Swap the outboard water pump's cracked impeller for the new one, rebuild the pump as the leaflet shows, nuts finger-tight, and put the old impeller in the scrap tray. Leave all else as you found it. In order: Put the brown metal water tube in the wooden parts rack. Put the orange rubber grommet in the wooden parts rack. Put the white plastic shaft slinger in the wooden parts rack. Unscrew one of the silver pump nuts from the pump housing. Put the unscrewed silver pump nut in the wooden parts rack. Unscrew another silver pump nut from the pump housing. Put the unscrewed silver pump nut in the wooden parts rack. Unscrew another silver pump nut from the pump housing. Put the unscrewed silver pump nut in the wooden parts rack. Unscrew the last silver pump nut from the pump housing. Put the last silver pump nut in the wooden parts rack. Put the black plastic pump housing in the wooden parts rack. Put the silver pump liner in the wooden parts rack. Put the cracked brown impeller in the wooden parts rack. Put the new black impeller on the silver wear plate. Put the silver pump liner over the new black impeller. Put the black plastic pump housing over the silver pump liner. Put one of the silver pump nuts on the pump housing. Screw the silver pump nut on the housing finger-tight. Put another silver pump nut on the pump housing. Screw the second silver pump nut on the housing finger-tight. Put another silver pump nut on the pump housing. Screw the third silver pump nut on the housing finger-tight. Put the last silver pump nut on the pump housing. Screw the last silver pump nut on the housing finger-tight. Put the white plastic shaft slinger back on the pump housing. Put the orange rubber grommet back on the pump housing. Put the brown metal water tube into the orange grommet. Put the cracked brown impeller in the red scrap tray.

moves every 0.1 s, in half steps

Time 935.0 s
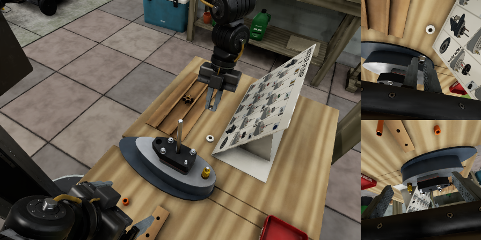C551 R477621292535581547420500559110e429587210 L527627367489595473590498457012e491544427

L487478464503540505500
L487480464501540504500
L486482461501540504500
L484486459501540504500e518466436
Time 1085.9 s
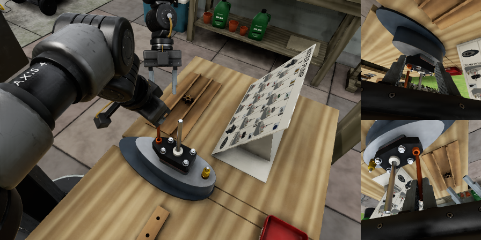C551 R490611342530590532426500568008e457538261 L491624377506578437600500510054e452549469

hold
R500504500e500496498
R500510498 Le500502500
R498512498
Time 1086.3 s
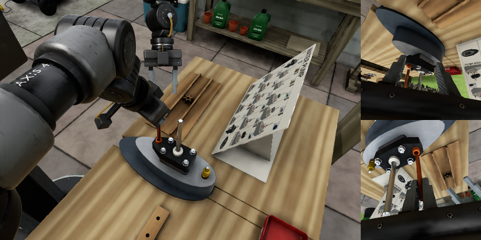C551 R490612342530590532426500567008e457538261 L491624377506578437600500510054e453548469

R497512495
R500502498
hold
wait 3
R498502500
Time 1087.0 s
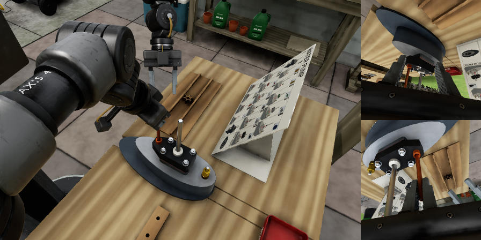C551 R490613342530590532426500568008e457540261 L491624377506578437600500510054e452549469

R498504500
R500506498
R502506498
hold
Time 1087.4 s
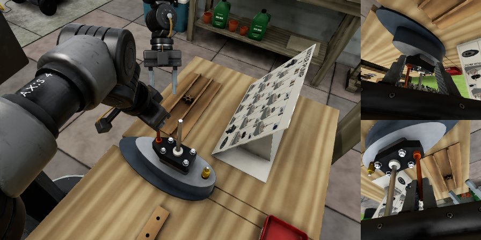C551 R490614342530590532426500567008e457541261 L491624377506578437600500510054e452549469

R500502500
hold
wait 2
R498506500
R498510500
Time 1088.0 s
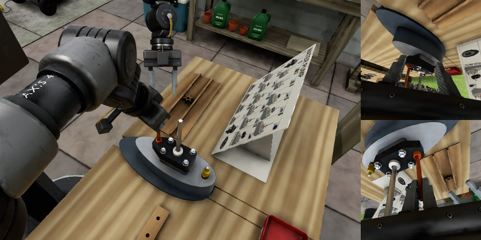C551 R490615342530590532426500567008e457541261 L491624377506578437600500510054e452549469

R500512500
R500510498e500500500
R500510498
R500510500
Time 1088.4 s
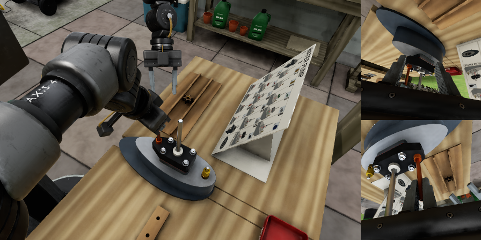C551 R490617342530590532426500567008e457542261 L491624377506578437599500510054e452549469

R498512498
R498510498
R500508498
R500510500
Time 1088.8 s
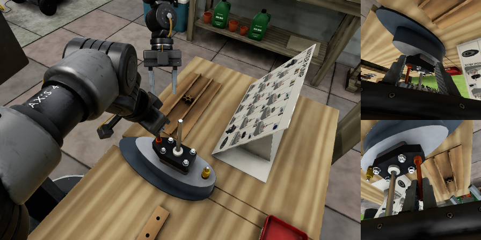C551 R490619341530590532426500568008e457543261 L491624377506578437600500510054e452549469

hold
hold
R500506500
R498502500
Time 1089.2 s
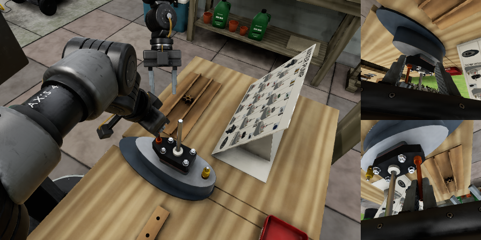C551 R490619341530590532426501568008e457543261 L491624377506578437600500510054e452549469

R498500500
R498498500
hold
hold
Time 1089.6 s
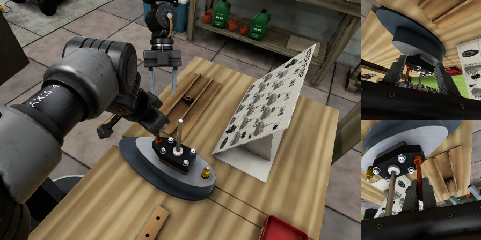C551 R490619342530590532426500568008e457543261 L491624377506578437600500510054e452549469

R500498500
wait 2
R498504500
R498508500
hold
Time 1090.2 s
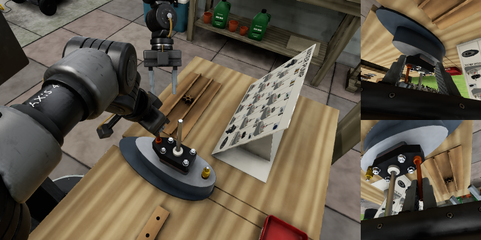C551 R490619342530590532426501568008e457543261 L491624377506578437600500510054e452549469

hold
hold
R500504500500500502522
R500500500
hold
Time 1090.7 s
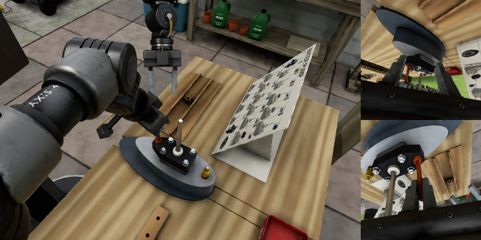C551 R490619342530590532426500568010e457543261 L491624377506578437600500510054e452549469

R500498498
R495484493
R490468486
R485452479
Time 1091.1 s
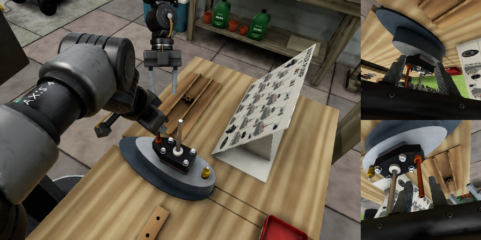C551 R489616340529590532426500568030e457541260 L491624377506578437600500510054e452549469

R483446477
R489460482
hold
R500498500
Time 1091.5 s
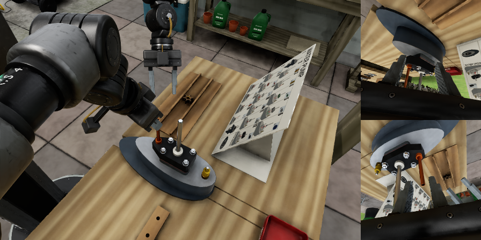C551 R487608337530590532426500568030e456536256 L491624377506578437600500510054e452549469

hold
hold
R490492486e498488486 L506506513504490501500
R480484473 L514514526506480503500
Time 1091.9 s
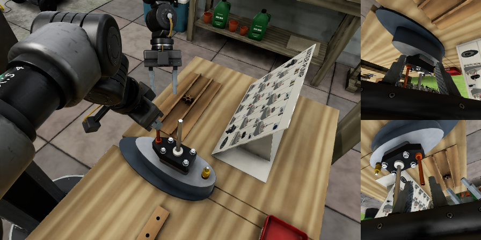C551 R486608337529590532426500568030e456536255 L492624378507578438599500512054e452549469

R468480457 L520522540508470503500
R462482448500500500512 L525524546508466503504
R457484439 L527526549508462503500
R451490434500500500531 L527526549506462501500
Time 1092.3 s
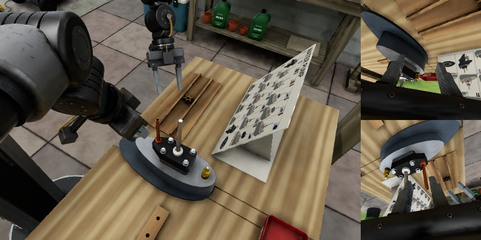C551 R479604327530590532426500568038e455533245 L497629387519581445594501534058e449548471

R450496430e480492430 L525528550504462501497
R450500430500500500526 L525530550502462498500e482498509
R450500430 L525534548502460498500
R452498430500500502522 L525534546500460498500
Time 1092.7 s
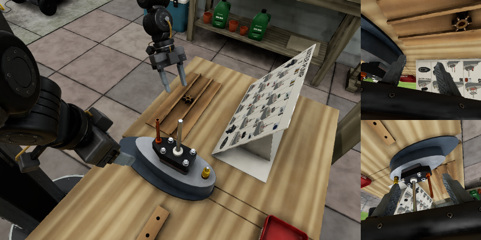C551 R469603313531590532426501568079e450531231 L502635397533582454581500558055e445547472

R450504430 L522540542499462496500
R450504432500500502517 L524540542499462496500
R453502436 L522540540497462495500
R459502439 L520542540495464493505
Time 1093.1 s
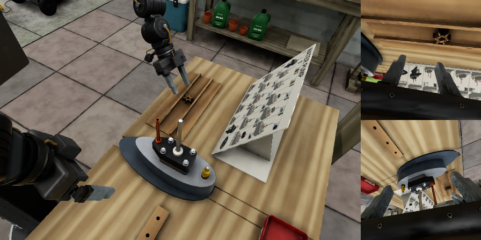C551 R459604299530590532427500568110e444532218 L507643405546581463563500578055e445549472

R467500448 L519544537495470493500
R474500458 L521546534497478495497
R486498476 L519544523
L514538514500496498500
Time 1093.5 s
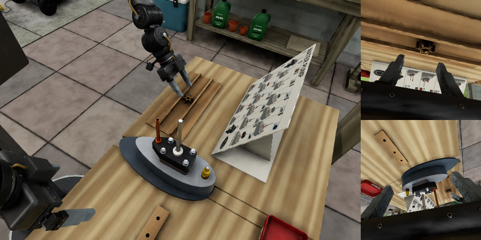C551 R453604291530590532427500568110e439532209 L511653412554579469549500587060e447554471

L507524507
hold
R500500500
L498498498
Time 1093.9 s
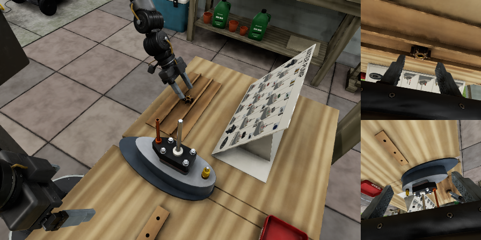C551 R453604291529590532427500568110e439532209 L512656413554578470549500587057e448555470

hold
hold
hold
L507512495500500500503
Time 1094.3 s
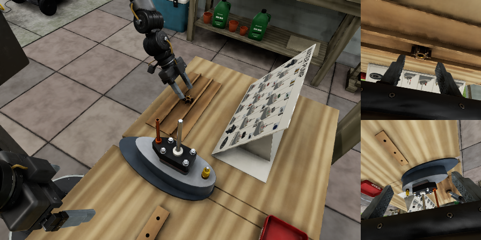C551 R454604291529590532427500568110e439532209 L512656413554578470549500587057e448555470

L514524488500500500495
L518530487
L518528491
L511518496
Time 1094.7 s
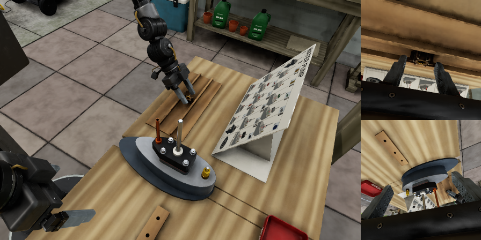C551 R454604291529590532427500568110e439532209 L515661411554578470549500587052e451560467

hold
hold
L500498500500500500460
L500498500500500500460
